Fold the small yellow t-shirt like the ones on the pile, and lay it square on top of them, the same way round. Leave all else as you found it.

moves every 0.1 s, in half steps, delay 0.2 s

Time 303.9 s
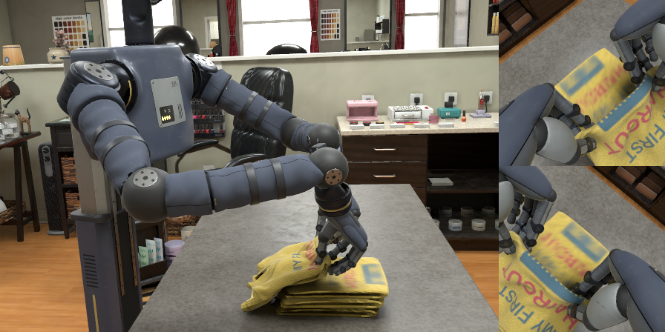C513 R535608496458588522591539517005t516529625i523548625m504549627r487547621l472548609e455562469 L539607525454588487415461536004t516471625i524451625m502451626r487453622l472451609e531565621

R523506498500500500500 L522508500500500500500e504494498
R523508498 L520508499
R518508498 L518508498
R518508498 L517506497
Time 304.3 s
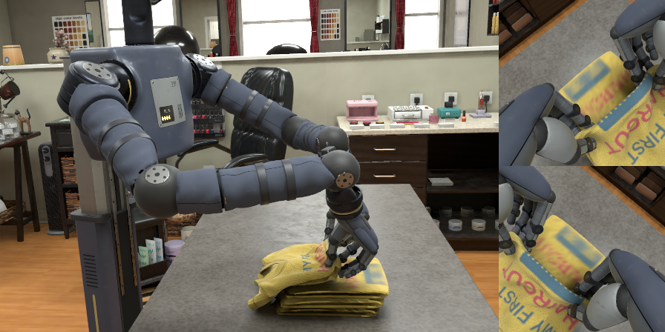C513 R540609495458588522590539518005t516529625i523548625m504549627r487547621l472548609e459561472 L544609524454588487415461536004t516471625i524451625m502451626r487453622l472451609e532564620

R517508497 L516506498
R513506499 L514506500
R507502500499500502500
hold
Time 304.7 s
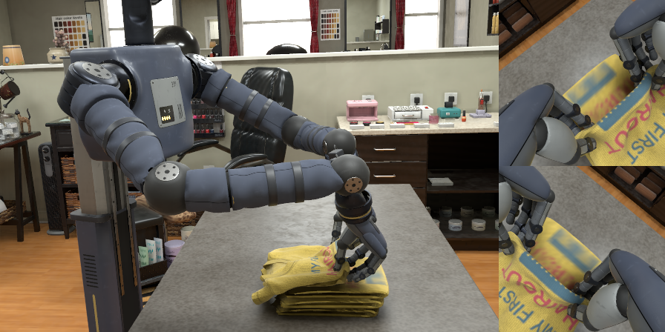C513 R544611494458588522590539517005t516529625i523548625m504549627r487547621l472548609e463561474 L547611524454588487415461536004t516471625i524451625m502451626r487453622l472451609e532563619

R500500500
hold
hold
hold
hold
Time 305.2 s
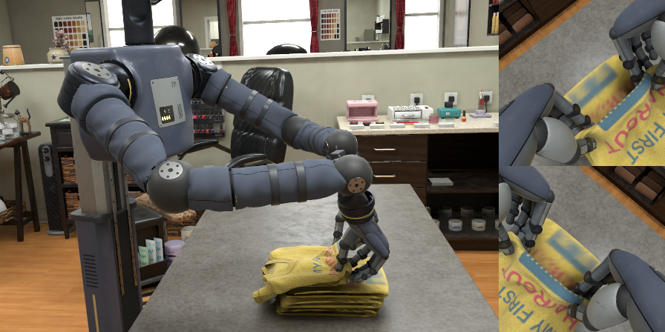C513 R545611495457588522590539517005t516529625i523548625m504549627r487547621l472548609e464560475 L548611524454588487415461536004t516471625i524451625m502451626r487453622l472451609e532563619

L500500500501500503500
hold
L500498500500500500500
hold
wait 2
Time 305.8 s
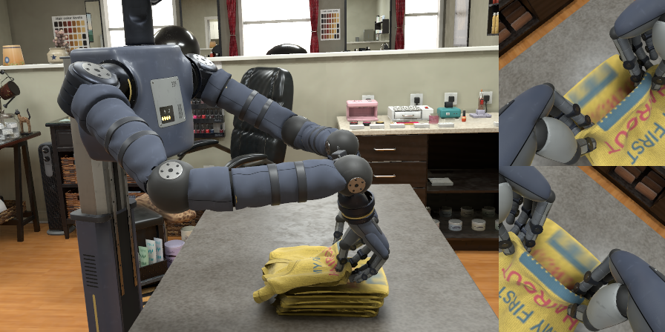C513 R545611495457588522590539517005t516529625i523548625m504549627r487547621l472548609e464561475 L548611524453588487416460536004t516471625i524451625m502451626r487453622l472451609e532563618

R504496501 L504498501
R509494501 L511496502
R513494502 L513494502
R515496503 L513496502
R516496501 L513496502
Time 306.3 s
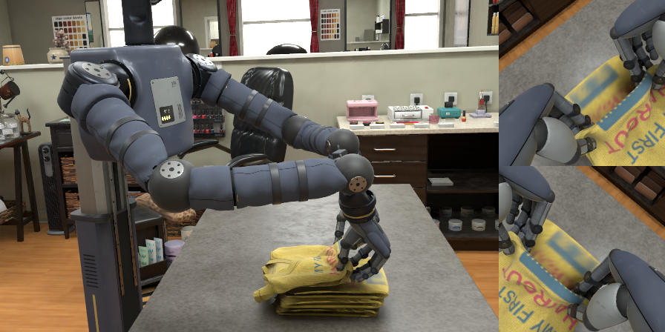C513 R545611495457588522590540517005t516529625i523548625m504549627r487547621l472548609e465560476 L549610524454588487415461536004t516471625i524451625m502451626r487453622l472451609e532563618

R516498501 L516498501
R517500499502500501500 L519500500
R517504499 L519502500501500503500
R517504499 L519506500
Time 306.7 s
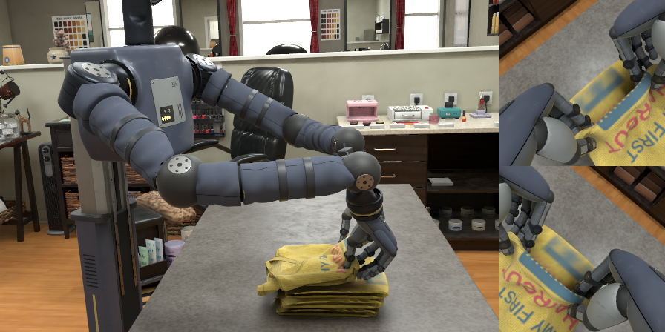C513 R549610495457588522590540517005t516529625i523548625m504549627r487547621l472548609e468559478 L552610524454588487415461536004t516471625i524451625m502451626r487453622l472451609e533562618

R516506498499500502500 L517508499
R513508499 L512508500
R509510501 L509508501
R504510501 L506510502
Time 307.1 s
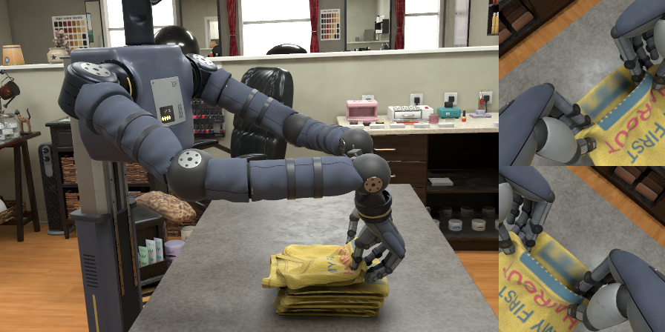C513 R552611495457587522590540518005t516529625i523548625m504549627r487547621l472548609e473557481 L555611524453587488416459536004t516471625i524451625m502451626r487453622l472451609e533561616

R503510499 L504510501
hold
L500502500
R500500500
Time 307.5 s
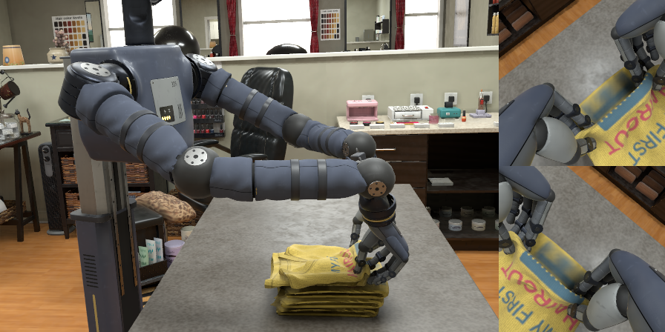C513 R554613495456587522590541517005t516529625i523548625m504549627r487547621l472548609e475557483 L557613524453587487416459536004t516471625i524451625m502451626r487453622l472451609e532562616

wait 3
R501498498t501524492i497492496m500494496r500502501l500502500 L500498500t501476492i496510496m502505497r500498500l500498500
R501496498501500498500t500513496i498502500m500504498r500508501l499510501 L501496498t500487496i497500499m501495499r499490501l499493501
R501494498499500497500t499500499i499516501m500516499r499518501l499516501 L501494498499500497500t499500499i498486501m501486500r500485500l499482501
R499494497499500497500t500495499i500521501m501521501r500519500l500517500 L500494500t500506499i500482500m501483499r500484500l500481500
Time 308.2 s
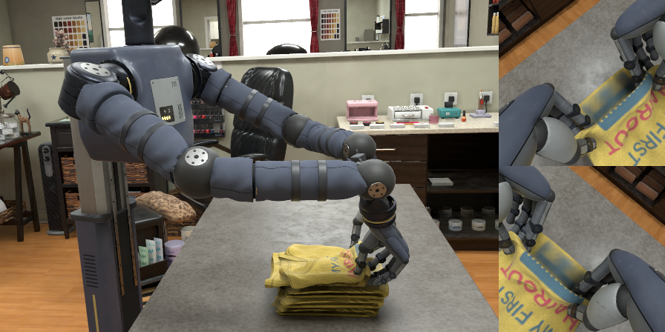C513 R554613495456587522590541517005t516529625i523548625m504549626r488547621l472549609e475557484 L557613524453587488416460536004t516471625i524451625m503451626r487452622l472451609e532562616

R500494500499500497500t500492499i499518498m501515499l501510499 L500494500499500497500t500508500i498482499m501485499r501491499l501488499
R500494500499500497500t500494500m500506499r501507499l501507499 L500494500499500497500i498489499m500492500r500492499l501493499
Rt500498500i500503499m500500499l501505500 L500496500t500502500i499496499
Ri500499500r500501500 Li500501500
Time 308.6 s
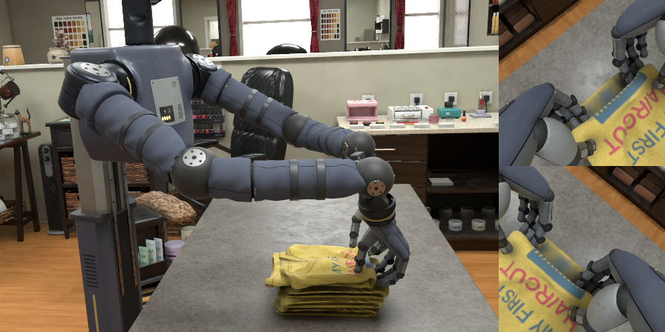C513 R554612494458588522591539517028t515526624i521567626m504570626r487567622l472567610e474557483 L558612524454588487415461536026t515474624i522434626m504433625r487435622l472431609e533562616

Rt500501500 Lm500501500
hold
Lt500499500
R500500500501500498500t500495500i500505500m500505500r500506500l500505500 Lt500504500i500496500m500496500r500496500l500496500
R502498501501500496500t500486500i500514500m500514500r500512500l500514500 L500498500501500496500t500512500i500487500m500487500r500487500l500488500
R503494499499500494500t500479501i500521501m500518501r500520500l500520498 L501496498500500493500t500520500i500480500m500480500r500482501l501485500
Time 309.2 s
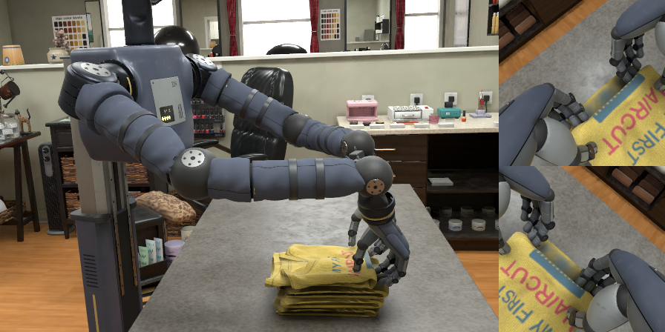C513 R554612494459588522591538517031t515524624i521569625m504570625r488570622l473572610e473557482 L558611524455588487415462536030t515476624i521431625m504431625r487430621l472428609e533562616

R506494499499500494500t500484500m500515500r500515500 L503494499498500492500t500517500i500483500m500483500r500484500l501487499
R506494499500500493500r500509500 L504494501499500494500r500490500
R503494499500500493500 L504494501499500494500l500498500
R503494499500500493500 L504494498500500493500l500499500
